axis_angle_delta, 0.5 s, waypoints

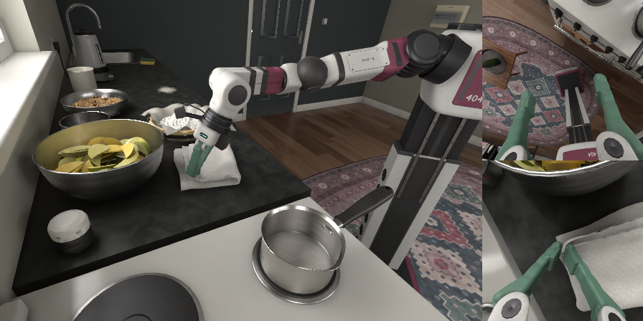R 448 -688 54, 25 -36 -90, -96 -1 -27, 4. L 527 -21 306, 0 0 -100, 0 -100 0, 100. Camera 906 -442 398, -82 -23 -52, -30 95 5

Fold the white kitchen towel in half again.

right position: 0.4 -0.1 -0.8; rotation: 0.17 0.97 0.15 0.8; gripper: 0.6
left position: 0.1 0.0 0.0; rotation: -0.31 -0.87 0.39 0.1
